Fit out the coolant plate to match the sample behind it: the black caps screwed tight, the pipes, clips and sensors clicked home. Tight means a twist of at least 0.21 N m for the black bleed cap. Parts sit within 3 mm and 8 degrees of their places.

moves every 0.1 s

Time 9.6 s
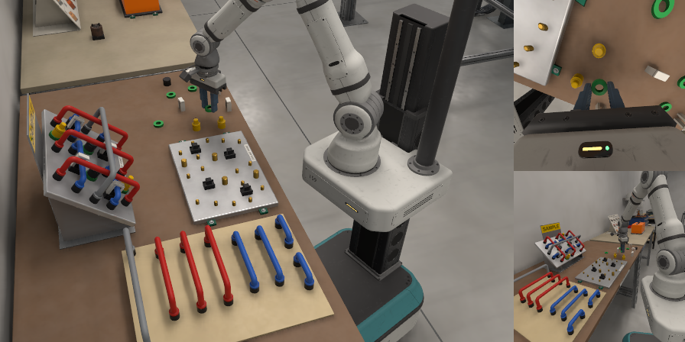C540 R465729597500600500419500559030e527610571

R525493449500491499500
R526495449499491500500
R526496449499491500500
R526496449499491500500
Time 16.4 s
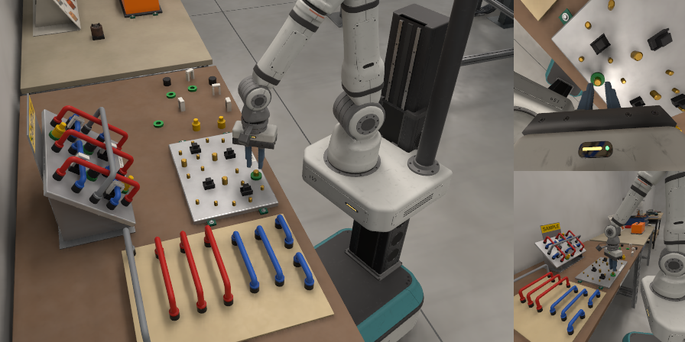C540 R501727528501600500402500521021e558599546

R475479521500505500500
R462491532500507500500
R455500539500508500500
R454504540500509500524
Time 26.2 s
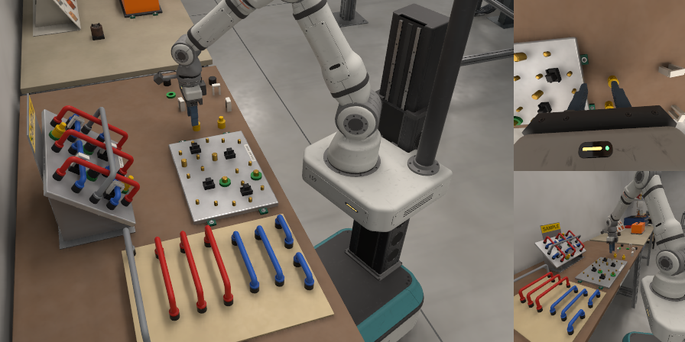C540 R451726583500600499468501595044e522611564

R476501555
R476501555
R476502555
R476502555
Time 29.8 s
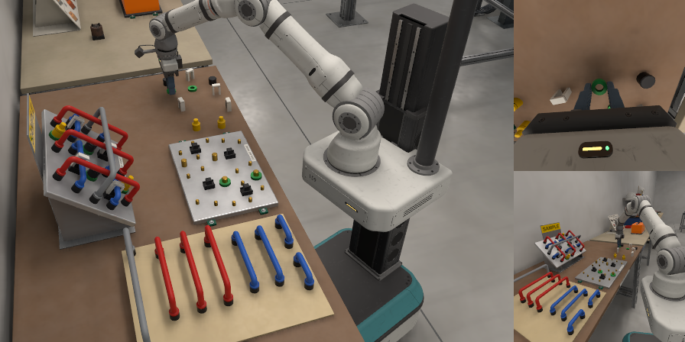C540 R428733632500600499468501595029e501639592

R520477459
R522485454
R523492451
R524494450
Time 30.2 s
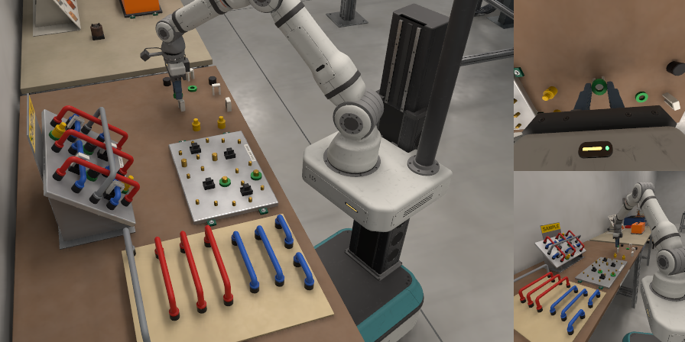C540 R437727614500600500468500595029e509625581

R524495450
R524495450
R524496450
R524495450
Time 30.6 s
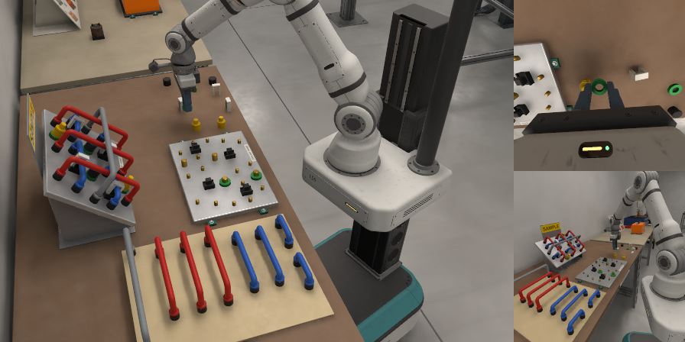C540 R448726593500600500468500595029e518615570

R524495450
R524495451
R524496451
R523496450
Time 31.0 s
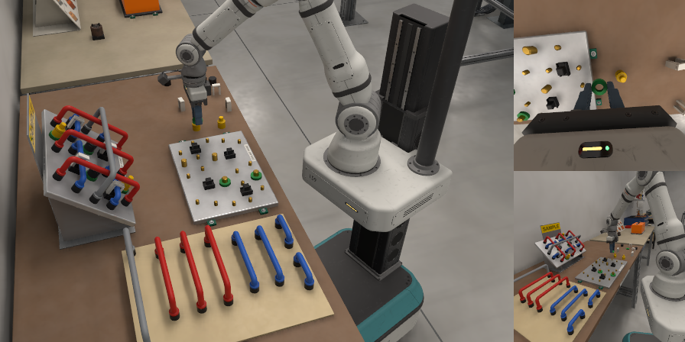C540 R458724573500600500468500595029e527608560

R523496450
R524496450
R524498451
R522502454
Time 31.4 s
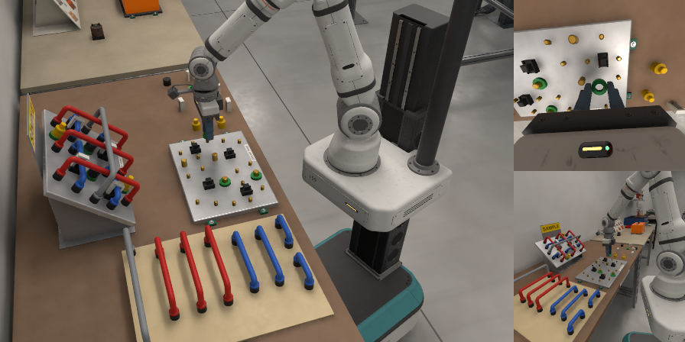C540 R468723553500600500468500595029e537604552

R515509466
R509515480
R503516492
R501513498
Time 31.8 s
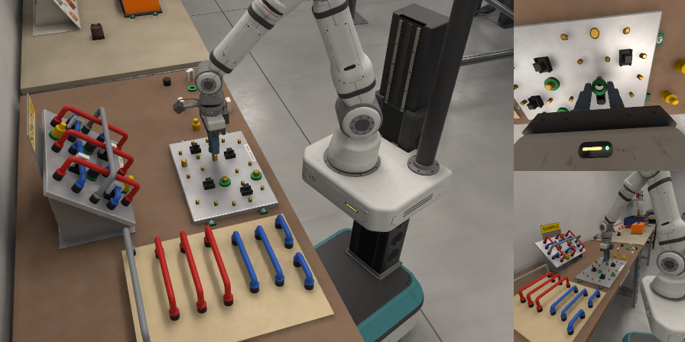C540 R472728545501600500468500595029e537604549

hold
hold
hold
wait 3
R500507500
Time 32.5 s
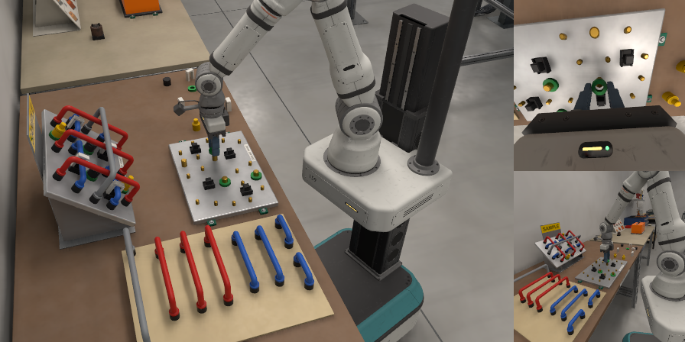C540 R472729546500600499468501595029e536604549

R500514500
R500518500
R500515500
R500509500
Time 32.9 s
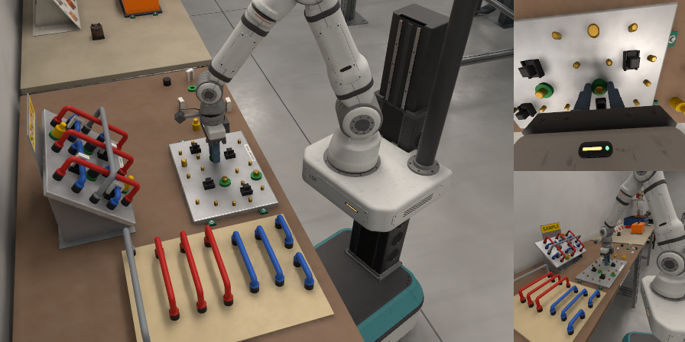C540 R472736546501600499468501595030e531606548

hold
R500500500
hold
R500500500500500500508
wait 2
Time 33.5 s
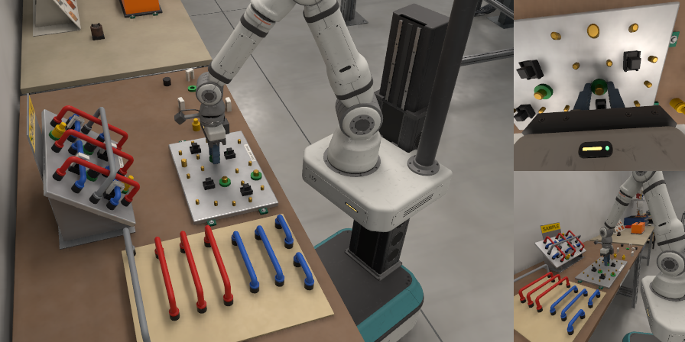C540 R472736546500600499468501595034e530606548

hold
hold
hold
R500492500
R500483501
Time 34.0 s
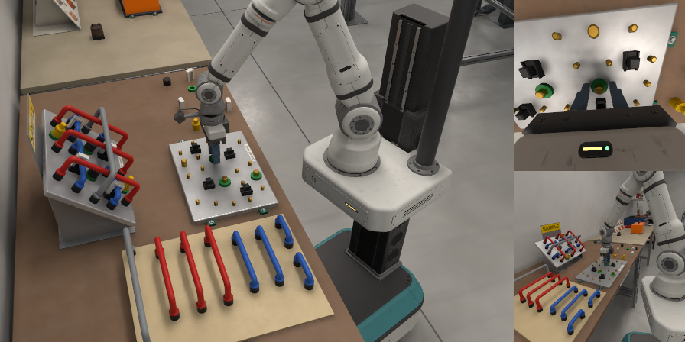C540 R472734545501600499468501595038e531606548

R499476506
R497475515
R492483530
R488492544500500499506
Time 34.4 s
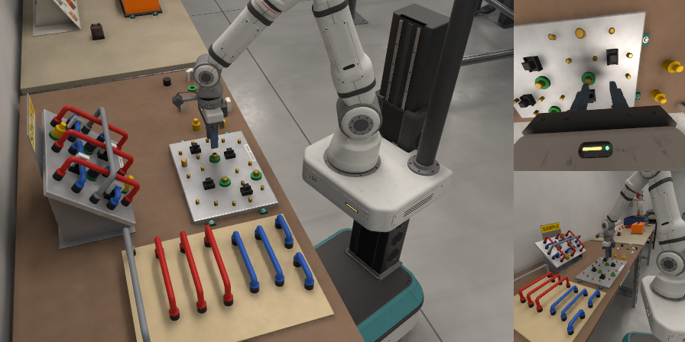C540 R469726554500600499468501595038e536604551

R486499553
R486502555
R486503554
R486503554
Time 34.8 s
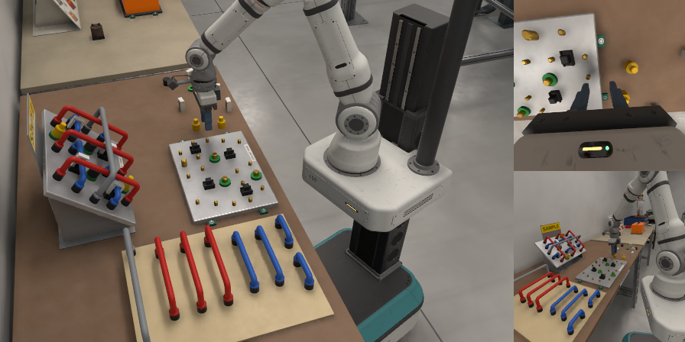C540 R463727576501600499468502595038e531606559

R486503554
R486503554
R486503554
R486503555
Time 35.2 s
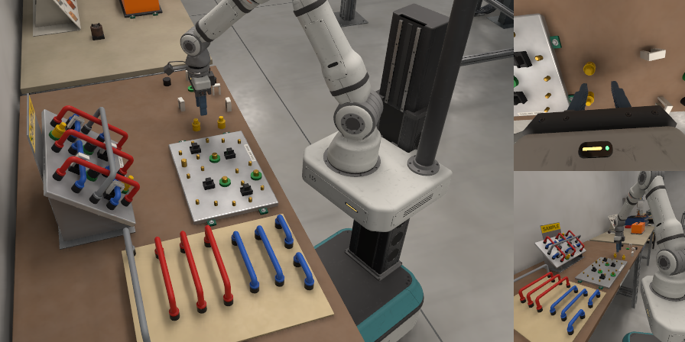C540 R457728598501600499468502595044e524611569

R486502554
R486502554
R486503553
R486503554
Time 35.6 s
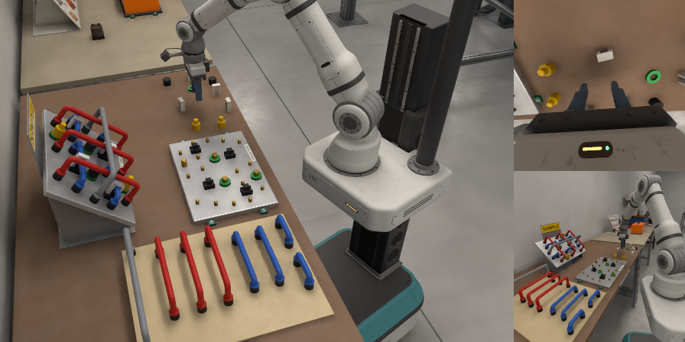C540 R451729620501600498468502595044e518618580

R486503554
R486502553
R487503551
R488505546
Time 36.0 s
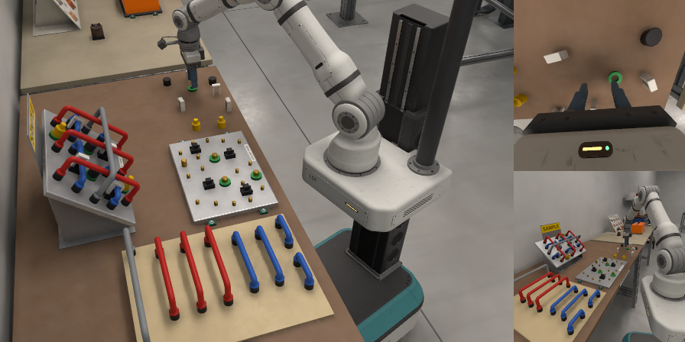C540 R445730641501600498468502595044e512628592

R492510531
R496514515
R499513505
R500510501
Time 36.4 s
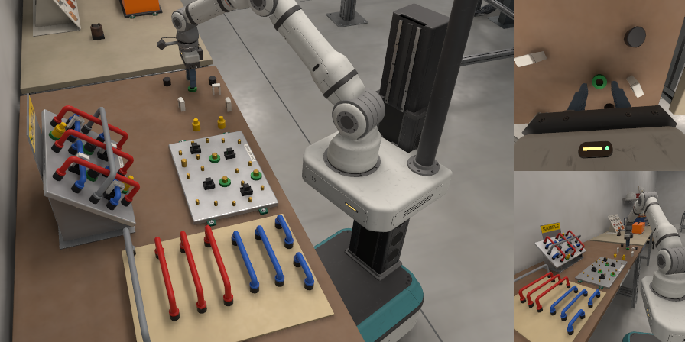C540 R443735648501600499468501595044e509635598

R500507500
hold
hold
hold
R500504500
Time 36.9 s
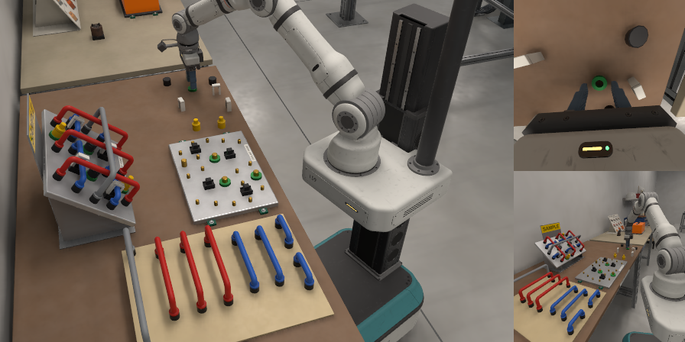C540 R443736648501600499468501595044e508636598

R500509500
R500511499
R500509500
R500506500
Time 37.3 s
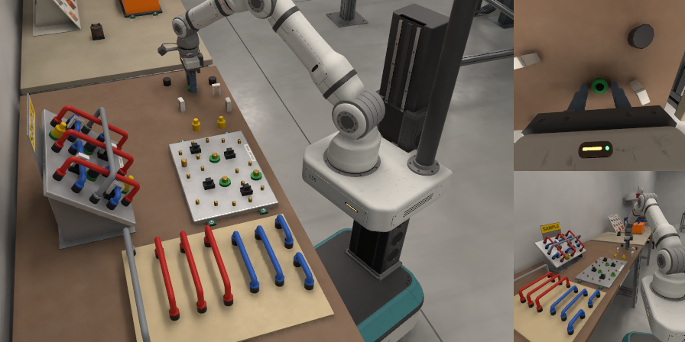C540 R443740647501600499468501595044e507637599

hold
hold
R500499500500500501485
hold
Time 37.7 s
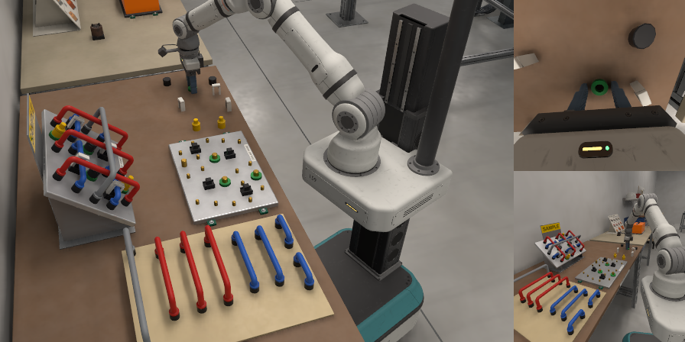C540 R443740648500600499468501595044e507637599

R500500500500500500500
hold
hold
hold
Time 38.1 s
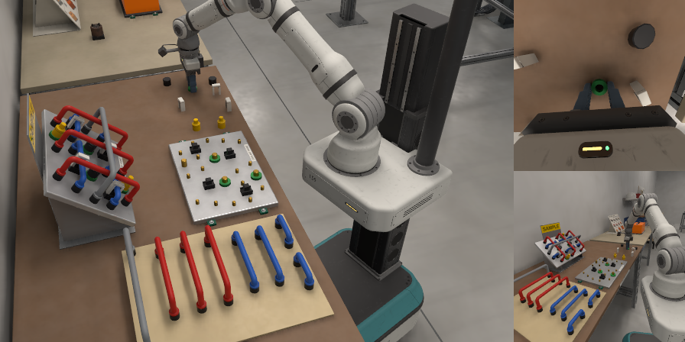C540 R443740648500600499468501595029e507637599

hold
hold
R500491498
R501482494
R501473479
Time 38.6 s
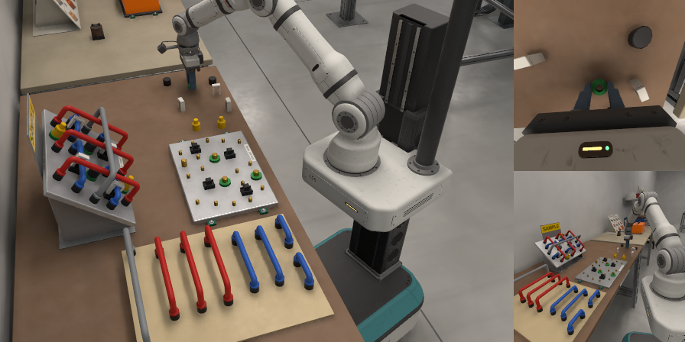C540 R443736646500600499468501595029e508636598

R502473463
R502479450
R503487445
R503493442
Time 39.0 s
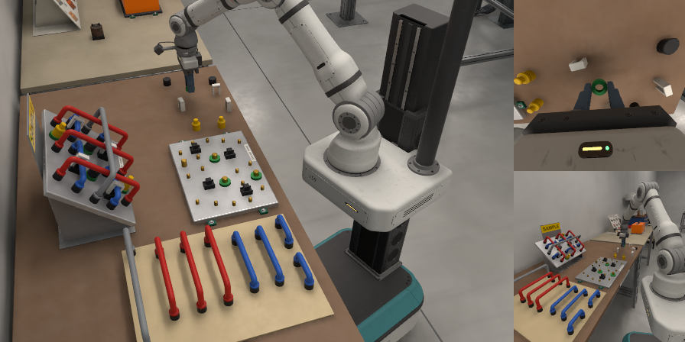C540 R445728626500600499468501595029e513625586

R502495441
R503496441
R503497442
R503497442
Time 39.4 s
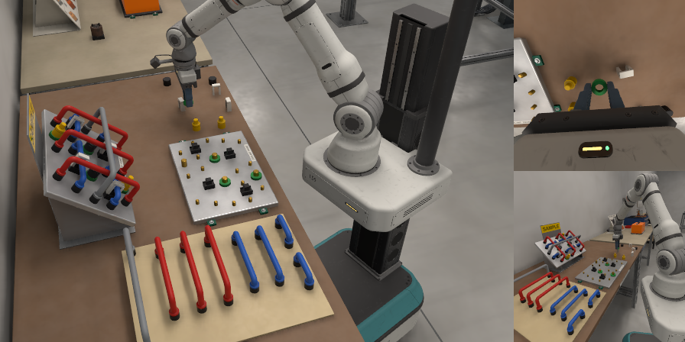C540 R446727601500600500468500595029e516617574

R503497442
R503497442
R503496442
R503496442
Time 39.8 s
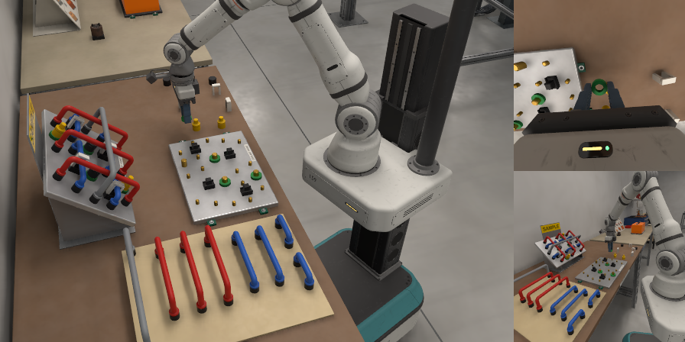C540 R448726578500600500468500595029e520613563

R503497442
R503497442
R502497442
R502497442
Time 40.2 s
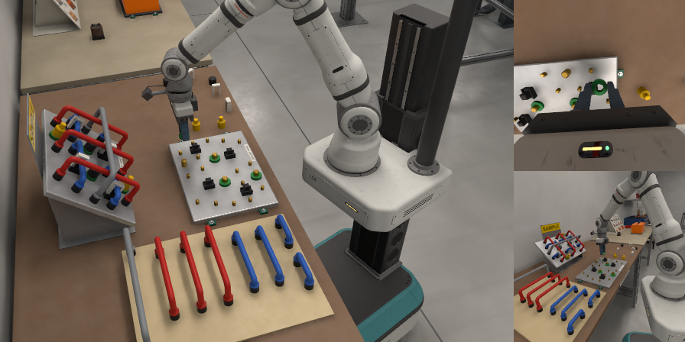C540 R449725554501600500468500595029e522610553

R503499445
R503505458
R502511473
R500514488
